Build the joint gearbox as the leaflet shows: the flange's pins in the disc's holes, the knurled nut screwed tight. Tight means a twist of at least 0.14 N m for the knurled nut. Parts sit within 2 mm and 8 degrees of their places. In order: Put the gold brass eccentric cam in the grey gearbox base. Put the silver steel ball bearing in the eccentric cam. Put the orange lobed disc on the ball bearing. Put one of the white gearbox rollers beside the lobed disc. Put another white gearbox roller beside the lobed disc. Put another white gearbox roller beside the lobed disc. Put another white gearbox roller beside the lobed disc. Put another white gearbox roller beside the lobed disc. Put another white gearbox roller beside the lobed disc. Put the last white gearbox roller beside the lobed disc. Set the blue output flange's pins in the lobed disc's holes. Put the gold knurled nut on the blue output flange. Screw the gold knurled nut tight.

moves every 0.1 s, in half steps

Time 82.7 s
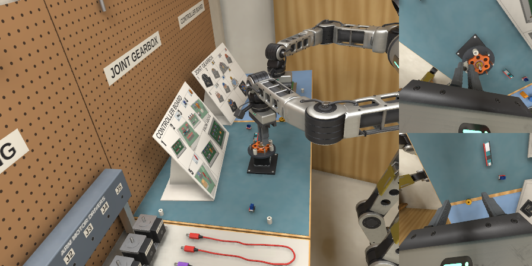C531 R555654543500600500404500529073e615601583 L529655477500600500473500596012e556602411

L499512503
hold
hold
hold
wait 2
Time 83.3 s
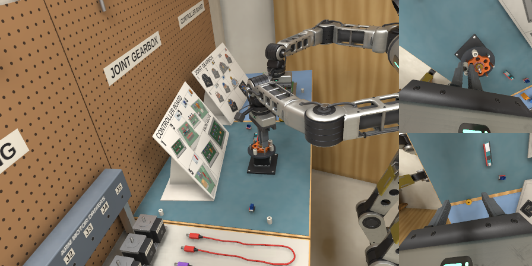C531 R555654543500600500404500529073e615601583 L529657478500600500473500596012e556603411

L499504498
L499510498
L499514498
L500516500
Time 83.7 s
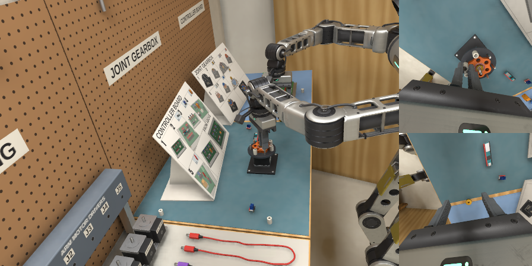C531 R555654543500600500404500529073e615601583 L529658478500600501473500596012e556604411

L500526500
L499534498e502510499
L499524498e500502500
hold
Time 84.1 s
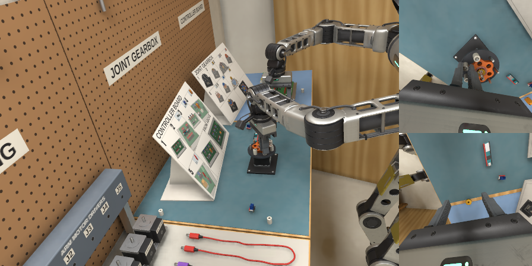C531 R555654543500600500404500529073e615600583 L529663478500600500473500596012e556606411

hold
hold
L499502498500500500512
hold
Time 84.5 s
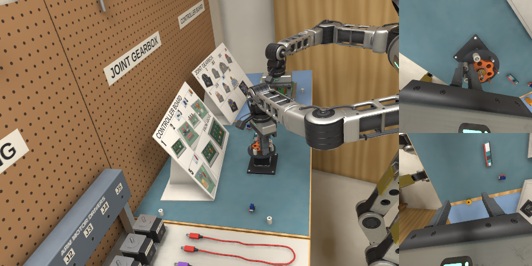C531 R555654543500600500404500529073e615601583 L529663478500600500473500596012e556606411

hold
hold
hold
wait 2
L499458489
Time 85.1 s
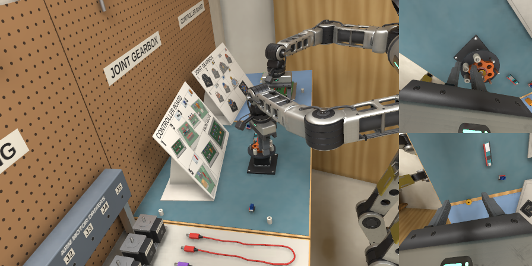C531 R555654543500600500404500529073e615601583 L529664477500600500473500596024e556606411

L496424472
L492446438
L489492407
L485516393
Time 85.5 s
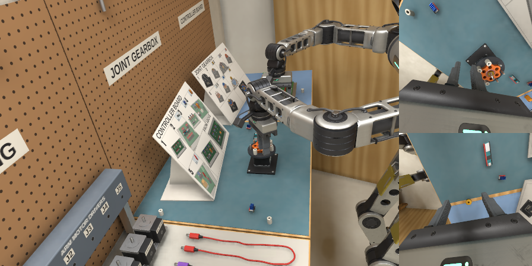C531 R555654543500600500404500529073e615601583 L527655462500600501473499596024e558602399

L485520393e526504412
L485522393e530500419
L485522393
L485522393
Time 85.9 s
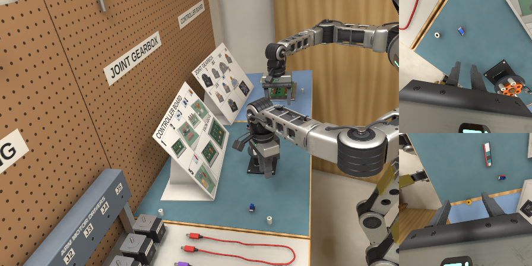C531 R555654543500600500404500529073e615600583 L523659439500600501473499596024e564603381

L485520393498500501500
L486526395
L488536406
L491556440
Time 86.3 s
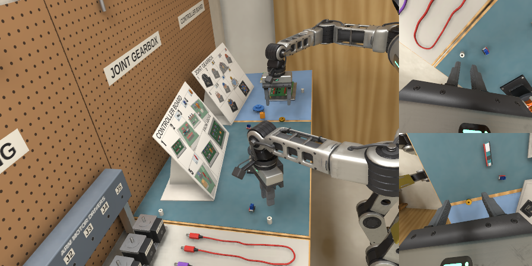C531 R555654543500600500404500529073e615600583 L521665419500600500473500596024e572605368

L495566475
L499546494
hold
L501500502
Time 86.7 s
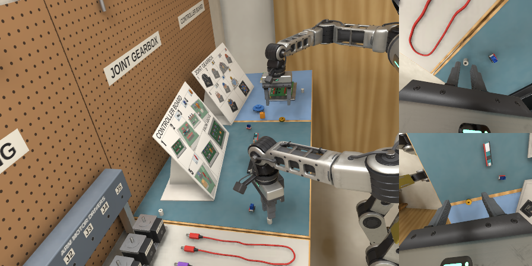C531 R555654543500600500404500529073e615600583 L521674416500600500473500596024e573609368

hold
hold
hold
L500524500
L501546502e495508507
